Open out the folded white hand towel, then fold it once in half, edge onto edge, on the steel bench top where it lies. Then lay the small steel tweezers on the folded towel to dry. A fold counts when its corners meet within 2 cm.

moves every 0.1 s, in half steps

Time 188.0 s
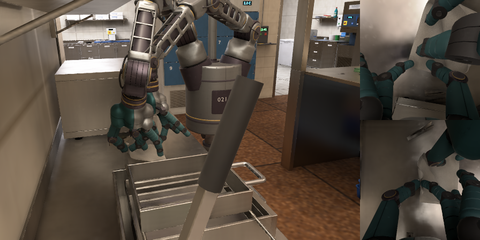C518 R447613511479588542595509530000t500487733i537625732m500514736r463625732e477470566 L467622543500600500416500446036t500533732i537336706m500469734r463344714e532473612

Lt500495500m500505500
Lt500499500m500501500
Lt500492498i500503503m500511497r500495496
Lt500487495i500509507m500519493r500501500
Li500512510m500519493r500507505
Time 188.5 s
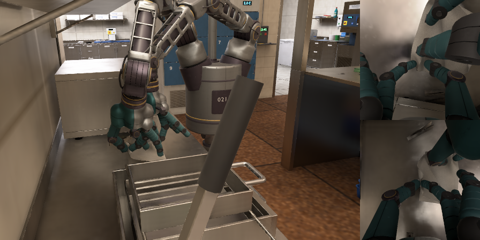C518 R447613511479588542595509530000t500487733i537625732m500514736r463625732e477470566 L467622543500600500416500446016t500525730i537340710m500481732r463342712e532473612

Lt500492498i500514511m500509497r500511508
Lt500499501i500508506m500499502r500510507
Lt500501502i500505503m500495503r500511507
Lt500503502m500494503r500511507
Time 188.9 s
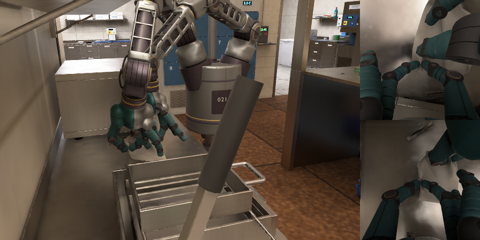C518 R447613511479588542595509530000t500487733i537625732m500514736r463625732e477470566 L467622543500600500416500446005t500520729i537358724m500487730r463355721e532473612

Li500496497r500510506
Lt500502501i500489493m500496502r500504502
Lt500502501i500486490m500497502r500496497
Li500487490m500497501r500490494
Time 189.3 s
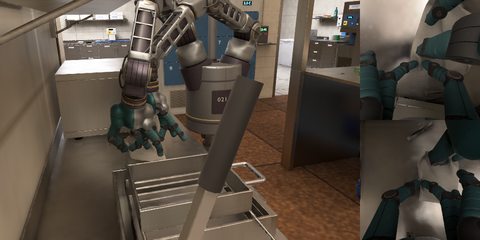C518 R447613511479588542595509530000t500487733i537625732m500514736r463625732e477470566 L467622543500600500416500446012t500522731i537354721m500482733r463362726e532473612

Lm500498501r500488492
Lt500501501i500497497r500489493
Li500498498m500499501r500490493
Li500496497r500492494
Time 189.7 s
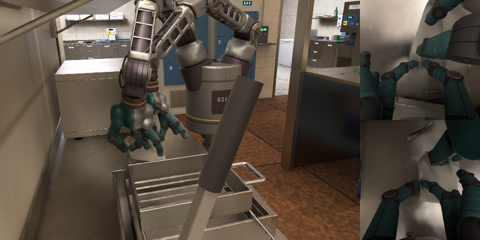C518 R447613511479588542595509530000t500487733i537625732m500514736r463625732e477470566 L467622543500600500416500446015t500523731i537347715m500480734r463348717e532474612

Li500495496r500494495
Li500495497r500495496
Li500497497r500496497
Li500498498
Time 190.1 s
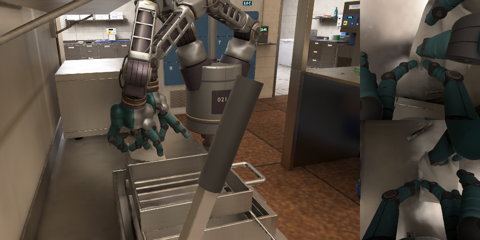C518 R447613511479588542595509530000t500487733i537625732m500514736r463625732e477470566 L467622543500600500416500446016t500523732i537341711m500480734r463341711e532473612

Li500498499r500498499
hold
Li500499499r500499499
Lr500499499
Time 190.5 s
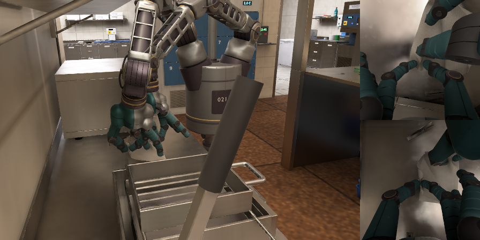C518 R447613511479588542595509530000t500487733i537625732m500514736r463625732e477470566 L467622543500600500416500446016t500523732i537340710m500480734r463339710e532473612

hold
Li500499499r500500499
hold
hold
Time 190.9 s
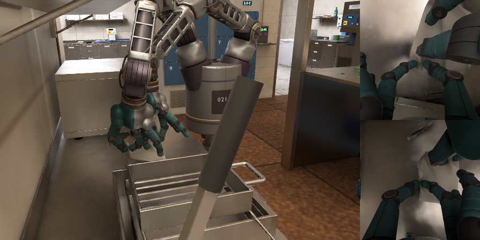C518 R447613511479588542595509530000t500487733i537625732m500514736r463625732e477470566 L467622543500600500416500446016t500523732i537339709m500480734r463339709e532473612

hold
Lr500499500
hold
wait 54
Lt500503500i500499499m500497500
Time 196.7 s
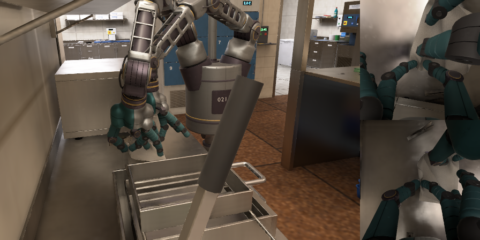C518 R447613511479588542595509530000t500487733i537625732m500514736r463625732e477470566 L467622543500600500416500446016t500523732i537339709m500480734r463338709e532473612

Lt500508500i500498498m500491500r500499499
Lt500513500i500497498m500487500r500498498
Lt500512500m500488500
Lt500510500m500490500
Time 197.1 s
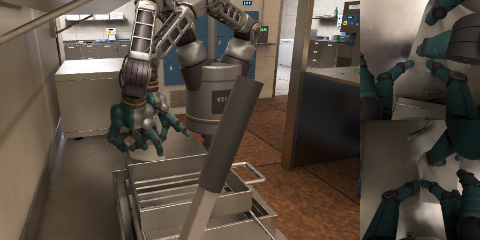C518 R447613511479588542595509530000t500487733i537625732m500514736r463625732e477470566 L467622543500600500416500446039t500535732i537335706m500468734r463337707e532473612

Lt500507500r500499499
Lt500505501m500495501
Lm500496501
Lt500497499i500501501m500503499r500502502
Lt500492498i500506505m500510498r500509507
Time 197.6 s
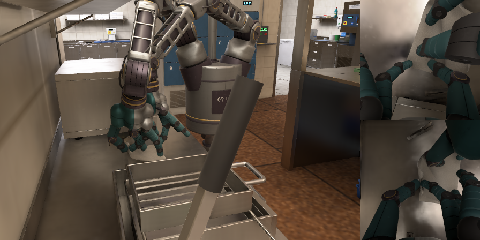C518 R447613511479588542595509530000t500487733i537625732m500514736r463625732e477470566 L467622543500600500416500446046t500539732i537336707m500465734r463337707e532473612

Lt500489497i500511509m500514496r500510508
Li500511509m500511497r500510508
Lt500495499i500510508m500505499r500510507
L502492504t500508502i500491492m500488503r500490492
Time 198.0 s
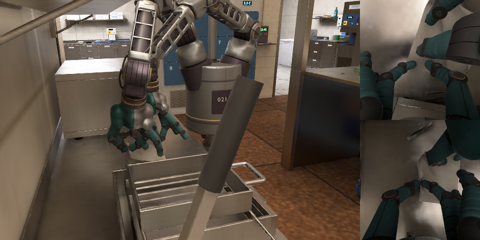C518 R447613511479588542595509530000t500487733i537625732m500514736r463625732e477470566 L467622543500600500416500446026t500530729i537349718m500476731r463350717e532473612

L515478508500504500500m500487504e501488506
L532466514500510500500i500488490m500489503e505466511
L555466521500516500500
L572476525500522500500
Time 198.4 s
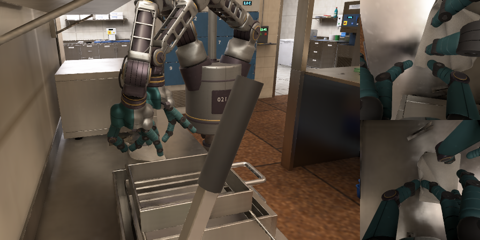C518 R447612512479588542595508530000t500487733i537625732m500514736r463625732e477470566 L475617546500600499412499453046t500538731i537335706m500464735r463336707e535464614

L579484522502524500500
R504494501 L571488519502522500500
R512478498498504500500 L544492513504514498500
R523460493498508500500
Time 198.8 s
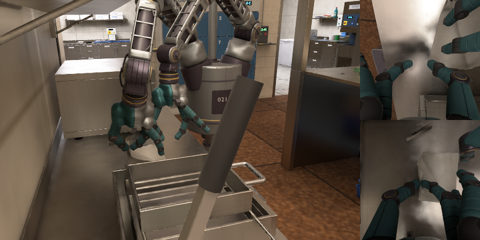C518 R449610511479588542596509528000t500487733i537625732m500514736r463625732e477469566 L487615549499600499406498466047t500539732i537335706m500464735r463336706e544454614

R529450490500512500500
R531450490502512500500
R533452490502512500500
R535452489500512500500
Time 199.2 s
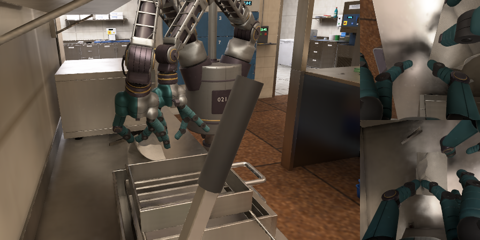C518 R456601508483588544598509520000t500487733i537625732m500514736r463625732e479466567 L487615549500600500406500466047t500539732i537335706m500464735r463336706e543455613

R535456491502514500500
R535458491502514500500
R535464491504514501500
R537466489504516501500
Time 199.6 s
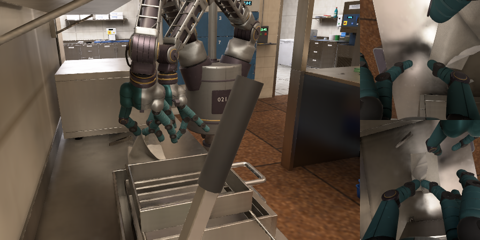C518 R463593506487588546599509510000t500487733i537625732m500514736r463625732e482465567 L487615549500600500406500466047t500539732i537335706m500464735r463336706e543455613

R539468491504516501500
R539468491502514502500
R539470491502514502500
R535472491502514502500
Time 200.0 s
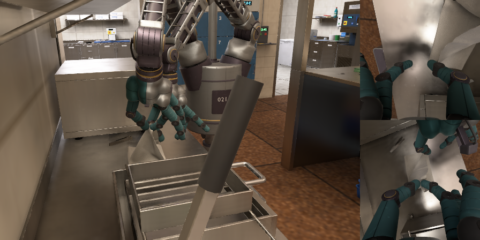C518 R471587503491587548599510499000t500487733i537625732m500514736r463625732e485467565 L487615549500600500406500466047t500539732i537335706m500464735r463336706e543455613

R522482497
hold
hold
hold
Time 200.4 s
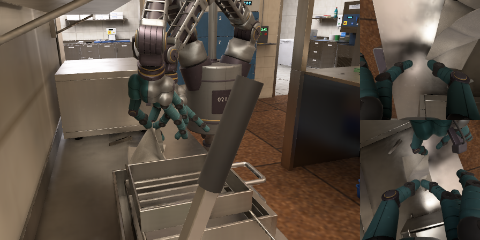C518 R473586502492587549599511497000t500487733i537625732m500514736r463625732e486468565 L487615549500600500406500465047t500539732i537335706m500464735r463336706e543455613

hold
hold
hold
R502496504500502500500
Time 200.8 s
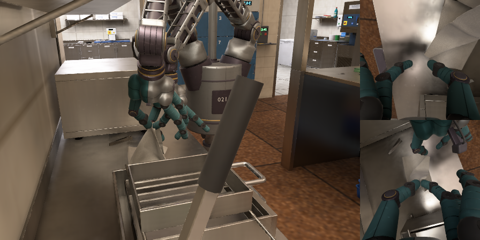C518 R473586502492587549599510497000t500487733i537625732m500514736r463625732e486468564 L487615549500600500406500465047t500539732i537335706m500464735r463336706e543455613

hold
R501496504
hold
hold
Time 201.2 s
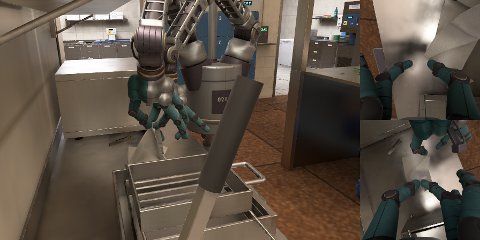C518 R473586502493587549599510496000t500487733i537625732m500514736r463625732e486469564 L487615549500600500406500465047t500539732i537335706m500464735r463336706e543455613

hold
hold
hold
hold
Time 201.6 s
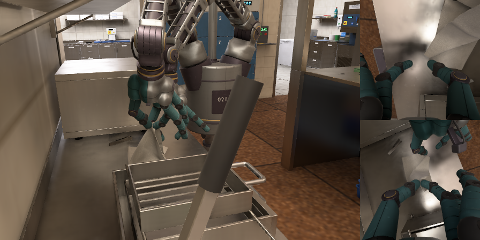C518 R473586502493587549599510496000t500487733i537625732m500514736r463625732e486469564 L487615549500600500406500466047t500539732i537335706m500464735r463336706e543455613

hold
hold
hold
hold
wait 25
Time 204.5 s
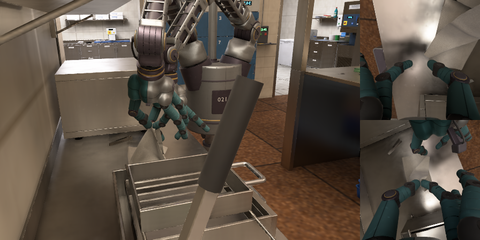C518 R473586502493587549599510496000t500487733i537625732m500514736r463625732e486469564 L487615549500600500406500466047t500539732i537335706m500464735r463336706e543455613

R517496490496496499500
R531496476490494499500
R540496469486494500500
R541498471486494498500
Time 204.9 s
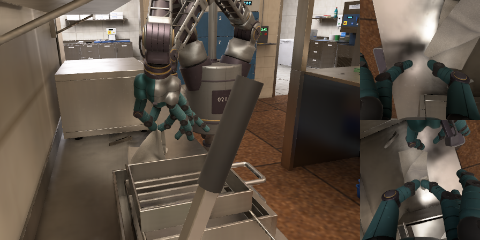C518 R479586497492590543600509499000t500487733i537625732m500514736r463625732e488467564 L487615549500600500406500466047t500539732i537335706m500464735r463336706e543455613

R538498469486494498500
R536498469486494498500
R536496469486494498500
R539496471485494496500
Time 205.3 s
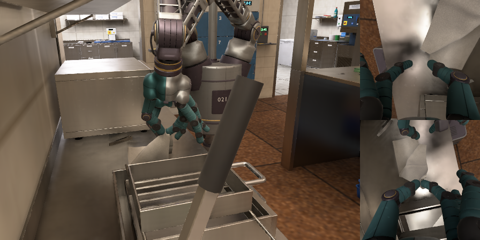C518 R486587489492594534600508503000t500487733i537625732m500514736r463625732e492466565 L487615549500600500406500466047t500539732i537335706m500464735r463336706e543456613

R539496471483494496500e500496500
R535498473486494498500e494502501
R522496483
R508498497496500499500
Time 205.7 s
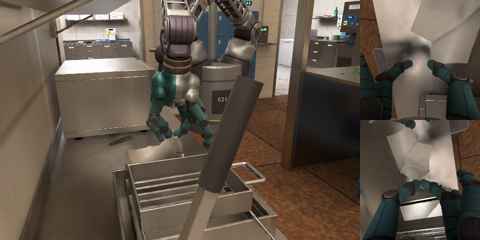C518 R492587484491596528600507505000t500487733i537625732m500514736r463625732e492464565 L487615549500600500406500465047t500539732i537335706m500464735r463336706e543456613

hold
hold
R502494504
hold
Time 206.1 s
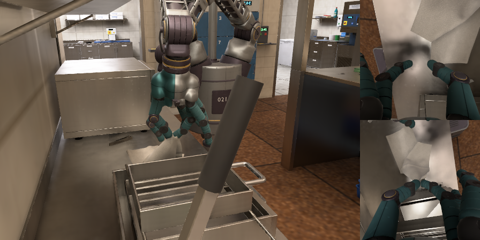C518 R492587484492596527600507505000t500487733i537625732m500514736r463625732e491463566 L487615549500600500406500465047t500539732i537335706m500464735r463336706e543456613

hold
hold
hold
L509498479492496499500t500496500m500505500
L516498452486492498500
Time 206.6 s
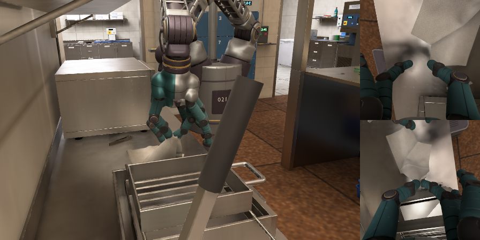C518 R492587484492596527600507505000t500487733i537625732m500514736r463625732e491463566 L488615545501600497407499464043t500537732i537335706m500466735r463336706e543455614

L520498439483492496500t500496500m500505500e491522491
L520498435483492496500t500499500i500501500m500503499r500501501e491524491
L522500433481492494500t500496499i500504503m500508498r500506505e489526493
L520502435479492495500t500500501i500500499m500501500r500501500e489526493
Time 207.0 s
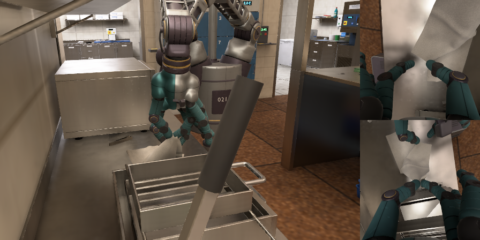C518 R492587484492596527600507505000t500487733i537625732m500514736r463625732e491463566 L492616531505599486409498458034t500534731i537338708m500472733r463339709e541459613

L514512450483494496500t500497499i500502502m500504499r500502502e483530496
L510520466490496499500t500500501i500497498m500496501r500496497e479534497
L506524483m500497501e481532496
L504522498e487526496
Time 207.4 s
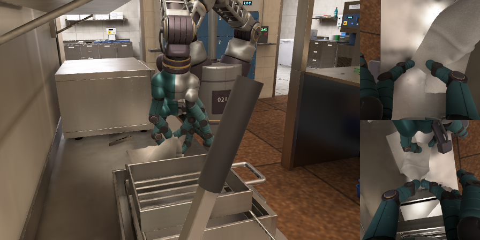C518 R492587484492596527600507505000t500487733i537625732m500514736r463625732e491463566 L494621524506598482410497456035t500534732i537335706m500470734r463336707e539464611

L502510502e492516497
Le496512497
L502502504498500498500
hold
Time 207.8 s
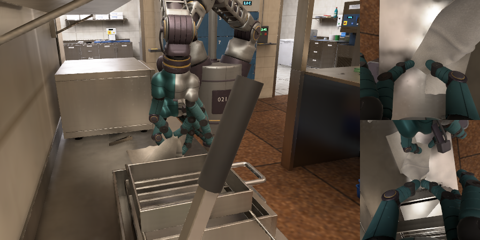C518 R492587484492596527600507505000t500487733i537625732m500514736r463625732e491463566 L494622524506598480410496456035t500533732i537335706m500470734r463336707e538465612

Lt500501500
hold
hold
hold
hold
Lm500499500
Lt500502501
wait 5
Lt500502501
Lm500499501
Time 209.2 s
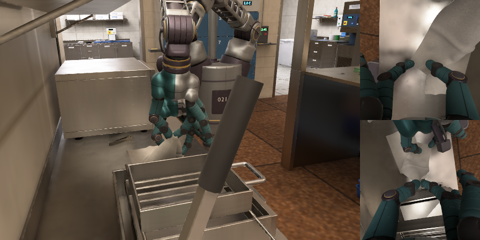C518 R492587484492596527600507505000t500487733i537625732m500514736r463625732e491463566 L494622524506598480410496456036t500533732i537335706m500469734r463336707e537464612

hold
hold
hold
hold
hold
hold
hold
Lm500499500
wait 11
Lt500501500
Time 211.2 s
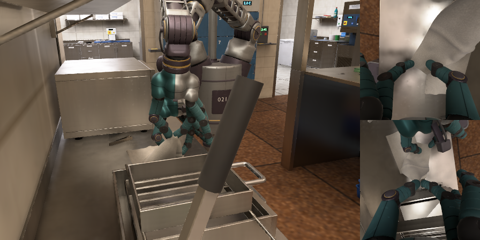C518 R492587484492596527600507505000t500487733i537625732m500514736r463625732e491463566 L494622524506598480410496456036t500534732i537335706m500469735r463336707e537464612

hold
hold
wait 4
Lt500498500m500502500
Lt500496500m500505500
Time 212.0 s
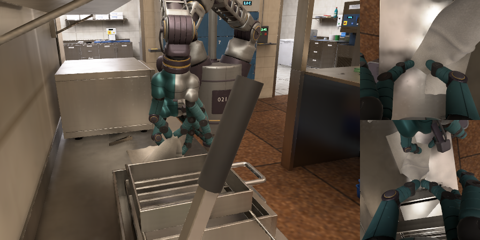C518 R492587484492596527600507505000t500487733i537625732m500514736r463625732e491463566 L494622524506598480410496456036t500533732i537335706m500469734r463336707e537465612

hold
Lt500496500m500505500
Lt500496500m500505500
Lt500496500m500505500
